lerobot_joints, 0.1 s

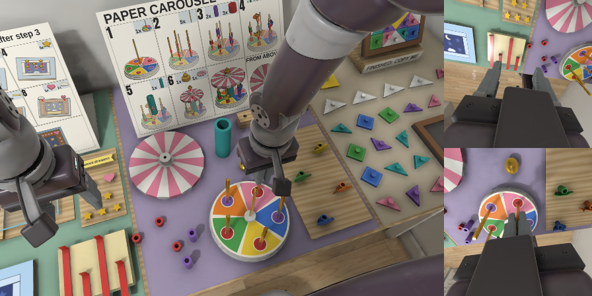R joints -23 38 52 77 1 14 22, 386 -50 910, -1 0 -100, 0 -100 0, 7. L joints 15 31 22 113 1 14 -16, 381 274 1023, 0 -1 -100, 0 -100 1, 60. Torso joints 876. Base. Camera 149 109 1469, 49 -16 -86, -31 -95 0
{"right_j1.pos": -23.0, "right_j2.pos": 38.1, "right_j3.pos": 51.6, "right_j4.pos": 76.9, "right_j5.pos": 1.0, "right_j6.pos": 13.5, "right_j7.pos": 22.1, "right_grip.pos": 7, "left_j1.pos": 15.1, "left_j2.pos": 31.4, "left_j3.pos": 21.8, "left_j4.pos": 112.9, "left_j5.pos": 1.3, "left_j6.pos": 13.8, "left_j7.pos": -16.4, "left_grip.pos": 64, "t1.pos": 875.8, "forward.pos": 0.0, "left.pos": 0.0, "turn_left.pos": 0.0}

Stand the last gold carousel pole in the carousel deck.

{"right_j1.pos": -23.1, "right_j2.pos": 38.1, "right_j3.pos": 51.7, "right_j4.pos": 77.0, "right_j5.pos": 0.5, "right_j6.pos": 13.3, "right_j7.pos": 22.6, "right_grip.pos": 0, "left_j1.pos": 15.1, "left_j2.pos": 31.3, "left_j3.pos": 21.8, "left_j4.pos": 113.0, "left_j5.pos": 1.3, "left_j6.pos": 13.7, "left_j7.pos": -16.4, "left_grip.pos": 64, "t1.pos": 875.9, "forward.pos": 0.1, "left.pos": 0.0, "turn_left.pos": 0.0}
